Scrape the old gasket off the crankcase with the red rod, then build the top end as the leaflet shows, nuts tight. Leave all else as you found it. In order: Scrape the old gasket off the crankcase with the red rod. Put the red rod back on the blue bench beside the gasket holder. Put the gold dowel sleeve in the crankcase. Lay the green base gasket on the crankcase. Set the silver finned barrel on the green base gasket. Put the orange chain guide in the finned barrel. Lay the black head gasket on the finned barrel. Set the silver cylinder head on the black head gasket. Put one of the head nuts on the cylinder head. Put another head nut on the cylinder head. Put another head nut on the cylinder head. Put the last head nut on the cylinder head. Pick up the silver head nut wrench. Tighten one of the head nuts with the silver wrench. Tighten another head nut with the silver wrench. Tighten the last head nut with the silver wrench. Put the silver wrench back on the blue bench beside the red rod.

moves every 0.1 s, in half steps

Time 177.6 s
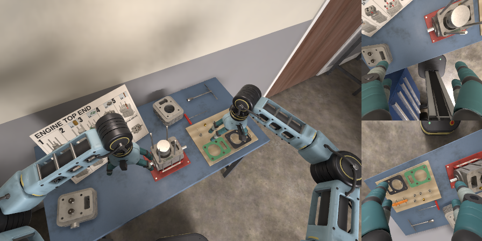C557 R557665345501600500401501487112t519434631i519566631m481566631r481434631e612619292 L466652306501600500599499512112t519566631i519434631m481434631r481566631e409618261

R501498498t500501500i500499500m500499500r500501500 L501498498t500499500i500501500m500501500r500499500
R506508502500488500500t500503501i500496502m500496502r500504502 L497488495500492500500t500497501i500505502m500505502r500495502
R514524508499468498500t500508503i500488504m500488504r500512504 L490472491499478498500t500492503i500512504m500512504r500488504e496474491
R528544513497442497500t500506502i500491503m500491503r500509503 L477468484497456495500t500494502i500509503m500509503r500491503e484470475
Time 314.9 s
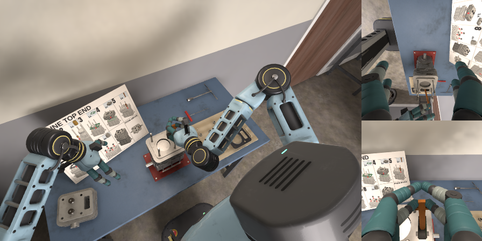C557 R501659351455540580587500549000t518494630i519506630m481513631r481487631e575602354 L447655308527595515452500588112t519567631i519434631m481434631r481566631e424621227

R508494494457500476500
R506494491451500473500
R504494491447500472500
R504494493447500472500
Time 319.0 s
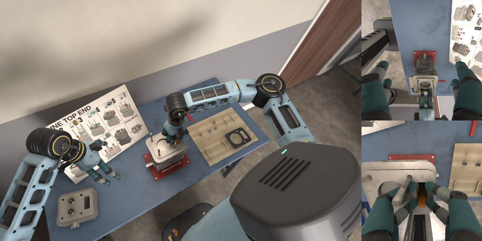C557 R503680347500600500587500549016t518483631i519515631m481517631r481483631e579616358 L447655308527595515452500588112t519567631i519434631m481434631r481566631e424622227

Ri500505500
Rm500502500
R504496501
R506474502
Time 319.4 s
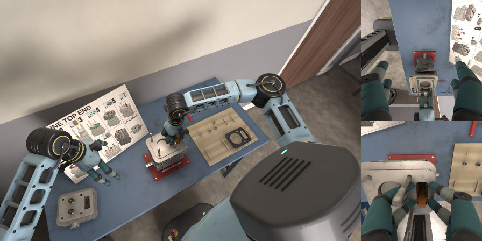C557 R504680347500600500587500549023t518480631i519520631m481520631r481480631e579616358 L447655308527595515452500588112t519567631i519434631m481434631r481566631e424622227

R508446502
R509420498
R508408494
R503412495
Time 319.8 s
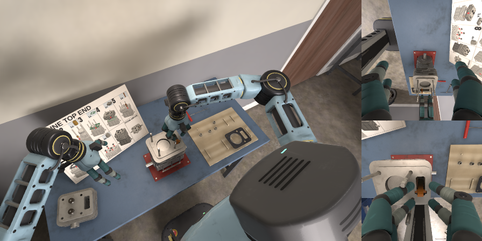C557 R504670347499600500587501549024t518480631i519520631m481520631r481480631e581611358 L447655308527595515452500588112t519567631i519434631m481434631r481566631e424622227

R499426496
R499450498
hold
hold
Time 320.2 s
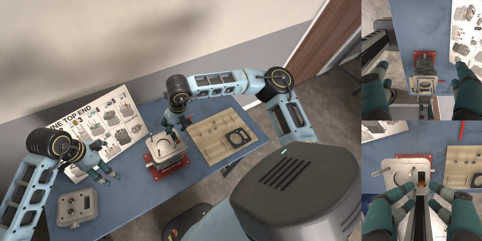C557 R504660347500600500587501549024t518480631i519520631m481520631r481480631e580607357 L447655308527595515452500588112t519567631i519434631m481434631r481566631e424622227

hold
hold
R532498511500514500500t500494500i500506500m500506500r500494500
R562498524500530500500
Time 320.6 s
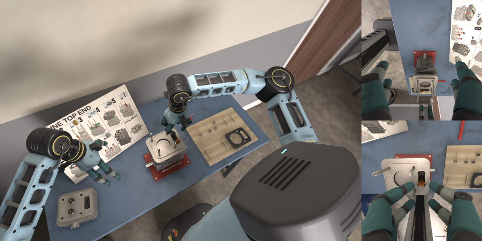C557 R505660347500600500588500548025t518479631i519521631m481521631r481479631e581607357 L447655308527595515452500588112t519567631i519434631m481434631r481566631e424622227

R591498538502544501500t500483500i500517500m500517500r500483500
R608496545502552501500t500495500i500505500m500505500r500495500
R617496549502556499500t500487500i500514500m500514500r500486500
R621496552501558498500t500496500i500505500m500505500r500495500e614500492
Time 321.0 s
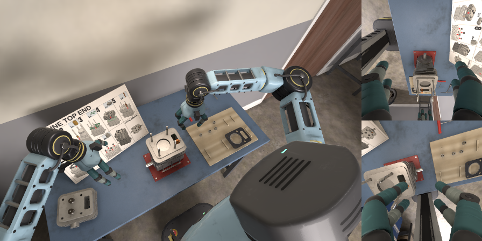C557 R520659354499600501597501522048t518468631i519532631m481532631r481468631e598608359 L447655308527595515452500588112t519567631i519434631m481434631r481566631e424622227

R628508556501560498500t500484500i500516500m500516500r500484500
R634526558501562498500t500496500i500505500m500505500r500495500
R635550554501562498500t500486500i500515500m500515500r500485500
R632570549501558496500t500479500i500522500m500522500r500478500
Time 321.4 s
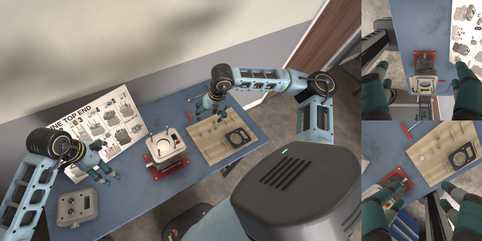C557 R541663364499600502599501488070t518457631i519543632m481543632r481457632e618611356 L447655308527595515452500588112t519567631i519434631m481434631r481566631e424621227

R623588544501554496500t500477499i500523499m500523499r500477499
R613602544501552498500t500485499i500517499m500517499
R609608543501550498500
R610608545502550499500
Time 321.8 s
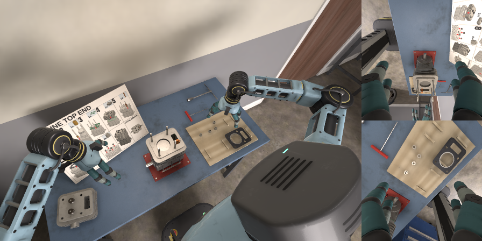C557 R560678372500600501591500459112t518434631i519565631m481565631r481435631e633618349 L447655308527595515452500588112t519567631i519434631m481434631r481566631e424621227

R612604546502548499500
R610600545502548499500
R611598543502548499500
R612598539502548499500
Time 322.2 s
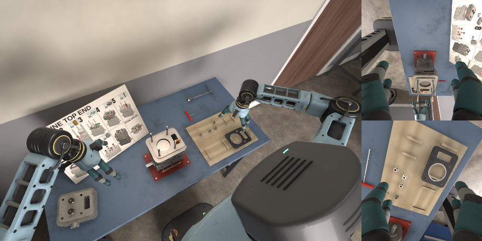C557 R576693379501600501579500438112t518434631i519566631m481566631r481434631e642624342 L447654308527595515452500588112t519567631i519434631m481434631r481566631e424621227

R614598540502548499500
R612596539503546497500
R596586535502540499500
R575570530502532499500
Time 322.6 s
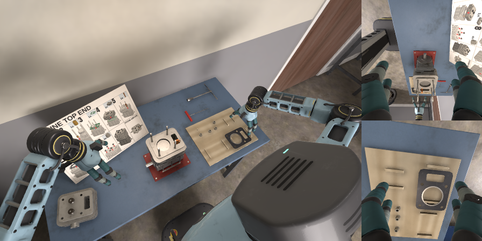C557 R596711387502600501557500418112t518434631i519566631m481566631r481434631e646627338 L447654308526595515452500588112t519567631i519434631m481434631r481566631e424621227

R547544518502520499500
hold
R508506502502504499500
hold
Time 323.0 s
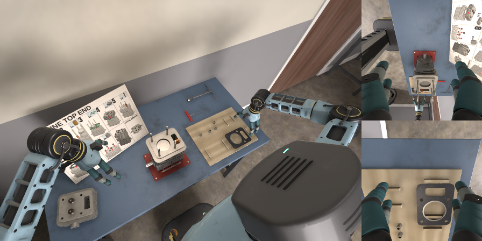C557 R601717390503600501550500413112t518434631i519566631m481566631r481434631e647628338 L447655308526595515452500588112t519567631i519434631m481434631r481566631e424621227

hold
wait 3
R499498498
R497498497
hold
